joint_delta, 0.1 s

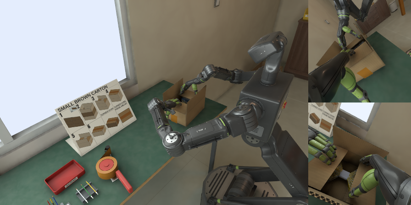R joints 54 33 -51 121 39 -92 71, 471 -68 117, 1 27 -96, 100 -3 0, 96, tips 16 -12 123, 23 105 124, 4 107 125, -13 107 122, -28 101 104. L joints 65 47 -68 91 117 -63 -61, 473 119 78, 0 -25 -97, 2 97 -25, 96, tips 15 36 106, 21 -131 106, 4 -133 106, -12 -130 104, -31 -125 83. Torso joints 322. Base. Camera -120 1002 942, 52 -62 -58, -79 -61 -6

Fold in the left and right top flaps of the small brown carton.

R513536538513555491479500t499500500i498501500m501499500r500499500l499502498 L520509511506504475518500t500500500i500501501m500500500l500501501 B500500500
